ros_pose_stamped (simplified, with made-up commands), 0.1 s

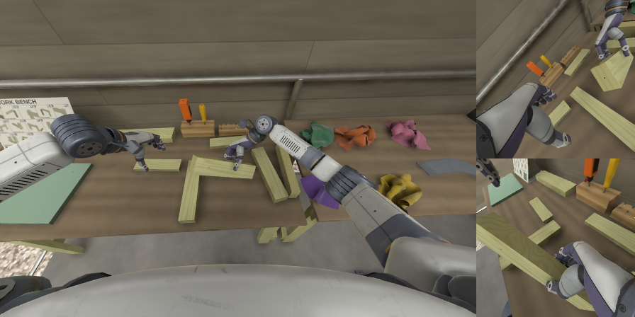R 517 28 133, -68 29 -67, 66 65 -38, 32, tips 13 23 125, 22 70 126, 4 69 126, -12 69 122, -27 67 109. L 468 291 251, 0 0 -100, -97 26 0, 82, tips 15 2 124, 21 -95 126, 4 -95 125, -13 -96 122, -27 -93 108. Base. Head 0 52. Camera 126 0 683, 62 0 -79, 0 -100 0
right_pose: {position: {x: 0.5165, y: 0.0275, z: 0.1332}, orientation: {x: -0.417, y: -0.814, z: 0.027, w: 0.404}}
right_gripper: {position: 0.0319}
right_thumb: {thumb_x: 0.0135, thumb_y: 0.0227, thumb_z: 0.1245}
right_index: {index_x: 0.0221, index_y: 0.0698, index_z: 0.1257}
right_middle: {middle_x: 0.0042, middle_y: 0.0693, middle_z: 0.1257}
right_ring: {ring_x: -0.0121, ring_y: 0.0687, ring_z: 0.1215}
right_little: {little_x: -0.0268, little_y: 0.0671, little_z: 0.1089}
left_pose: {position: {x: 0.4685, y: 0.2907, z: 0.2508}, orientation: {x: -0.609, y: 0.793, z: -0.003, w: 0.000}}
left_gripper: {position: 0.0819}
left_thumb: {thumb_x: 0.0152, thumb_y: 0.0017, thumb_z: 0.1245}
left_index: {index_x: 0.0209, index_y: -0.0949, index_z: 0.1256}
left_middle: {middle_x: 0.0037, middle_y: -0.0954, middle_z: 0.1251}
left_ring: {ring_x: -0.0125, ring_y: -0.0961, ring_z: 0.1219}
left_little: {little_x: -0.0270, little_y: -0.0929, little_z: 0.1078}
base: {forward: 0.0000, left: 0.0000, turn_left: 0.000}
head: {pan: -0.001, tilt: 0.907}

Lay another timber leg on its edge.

right_pose: {position: {x: 0.5182, y: 0.0301, z: 0.1298}, orientation: {x: -0.346, y: -0.873, z: 0.022, w: 0.342}}
right_gripper: {position: 0.0171}
right_thumb: {thumb_x: 0.0153, thumb_y: 0.0607, thumb_z: 0.1095}
right_index: {index_x: 0.0210, index_y: 0.0483, index_z: 0.1187}
right_middle: {middle_x: 0.0046, middle_y: 0.0575, middle_z: 0.1217}
right_ring: {ring_x: -0.0117, ring_y: 0.0648, ring_z: 0.1205}
right_little: {little_x: -0.0267, little_y: 0.0646, little_z: 0.1090}
left_pose: {position: {x: 0.4683, y: 0.2908, z: 0.2511}, orientation: {x: -0.609, y: 0.793, z: -0.003, w: 0.001}}
left_gripper: {position: 0.0824}
left_thumb: {thumb_x: 0.0153, thumb_y: 0.0022, thumb_z: 0.1245}
left_index: {index_x: 0.0209, index_y: -0.0957, index_z: 0.1255}
left_middle: {middle_x: 0.0038, middle_y: -0.0963, middle_z: 0.1251}
left_ring: {ring_x: -0.0125, ring_y: -0.0964, ring_z: 0.1219}
left_little: {little_x: -0.0280, little_y: -0.0964, little_z: 0.1060}
base: {forward: 0.0000, left: 0.0001, turn_left: 0.000}
head: {pan: -0.003, tilt: 0.907}
